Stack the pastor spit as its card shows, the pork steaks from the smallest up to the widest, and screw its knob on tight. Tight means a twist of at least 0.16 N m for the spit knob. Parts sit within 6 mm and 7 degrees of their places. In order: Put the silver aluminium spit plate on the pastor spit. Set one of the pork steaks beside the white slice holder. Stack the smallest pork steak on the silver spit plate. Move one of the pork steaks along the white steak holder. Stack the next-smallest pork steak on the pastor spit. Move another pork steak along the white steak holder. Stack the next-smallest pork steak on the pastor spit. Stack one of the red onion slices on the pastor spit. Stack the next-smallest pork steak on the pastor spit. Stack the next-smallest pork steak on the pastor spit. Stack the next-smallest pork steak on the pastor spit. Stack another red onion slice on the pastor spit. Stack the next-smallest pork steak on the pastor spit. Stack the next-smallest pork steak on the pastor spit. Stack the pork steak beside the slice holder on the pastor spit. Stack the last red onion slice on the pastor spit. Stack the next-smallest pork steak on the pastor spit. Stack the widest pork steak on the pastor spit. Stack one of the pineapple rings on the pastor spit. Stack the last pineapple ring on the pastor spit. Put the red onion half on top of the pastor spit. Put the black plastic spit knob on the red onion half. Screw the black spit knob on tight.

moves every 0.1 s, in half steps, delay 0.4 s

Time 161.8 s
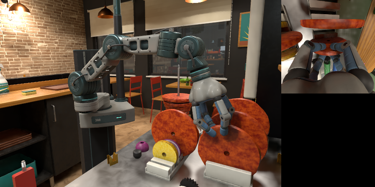C511 R557555384529594481517476405023t500479657i521500657m500521658r479500657e478489436

R466386512505518480500
R449382520510524467500
R441384532515526456500
R438394552522524449500
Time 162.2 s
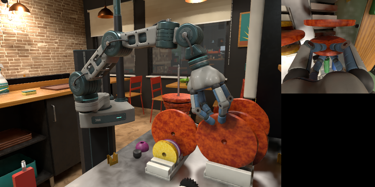C511 R555543385529594481517476405020t500480656i520500656m500520657r480500656e477485438

R438406569528520443500
R440420581531514440500
R444434591533510437500
R449446601535504439500
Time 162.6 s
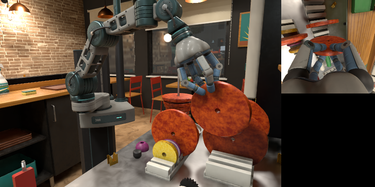C511 R547520389545587481497480402020t500480656i520500656m500519657r480500656e460475442

R453456611536500440500
R457466618539496443500
R462476625539492446500
R469486629539490452500
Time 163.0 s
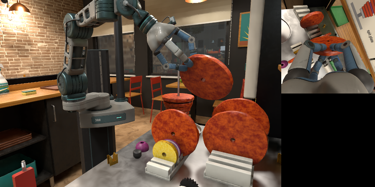C511 R536503404574566489481505402020t500480656i520500656m500519657r481500656e433465454

R477494632539488457500
R484502633539484466500
R491510632538482473500e502508516
R500518626534480483500
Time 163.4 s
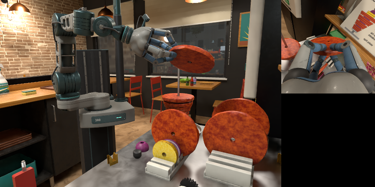C511 R527495429594533503490536407020t500480656i520500656m500519657r481500656e415462469

R510524616528480491500
R519526586520484497500
R526528548510490498500
R520520522t500526483r540500470
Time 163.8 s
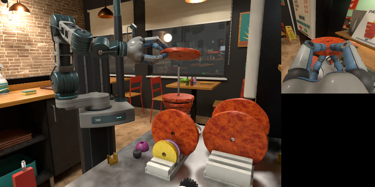C511 R524495456598507518510560421020t500480656i520500656m500519657r481500656e411462476

hold
R501500501
hold
hold
